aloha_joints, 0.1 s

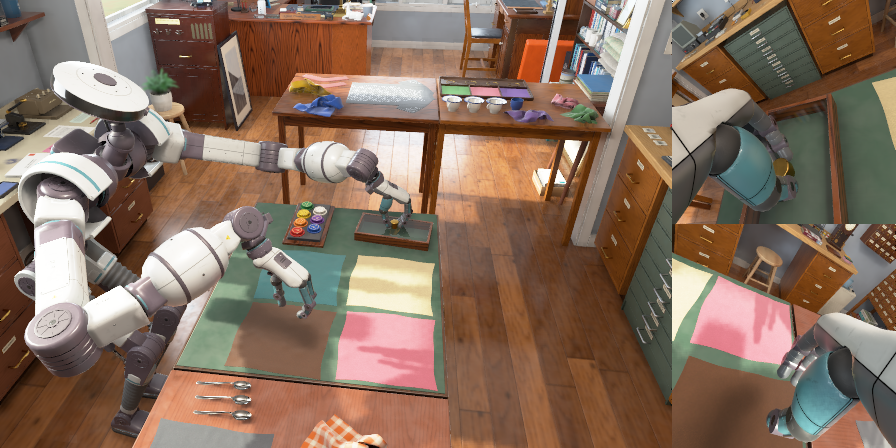R joints 108 62 -68 120 52 -90 72, 724 -294 935, 0 0 -100, 95 -33 0, 43, tips 21 26 154, 30 90 155, 6 90 154. L joints 98 35 -53 81 35 -84 52, 953 256 855, 0 0 -100, -94 -33 0, 20, tips 22 -38 153, 30 -78 154, 6 -78 154. Torso joints 325. Base. Camera 995 -1281 1849, -13 83 -55, 99 16 0
[1.710, 0.603, -0.927, 1.407, 0.608, -1.464, 0.913, 0.17, 0.022, -0.038, 0.153, 0.030, -0.078, 0.154, 0.006, -0.078, 0.154, 1.893, 1.085, -1.185, 2.101, 0.912, -1.573, 1.261, 0.36, 0.021, 0.026, 0.154, 0.030, 0.090, 0.155, 0.006, 0.090, 0.154, 0.325, 0.000, 0.000, 0.000]

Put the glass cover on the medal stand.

[1.711, 0.603, -0.926, 1.407, 0.608, -1.464, 0.912, 0.02, 0.024, -0.065, 0.144, 0.029, -0.061, 0.148, 0.007, -0.070, 0.151, 1.893, 1.085, -1.185, 2.101, 0.912, -1.573, 1.261, 0.37, 0.021, 0.026, 0.154, 0.030, 0.090, 0.154, 0.006, 0.090, 0.154, 0.325, 0.000, 0.000, 0.000]
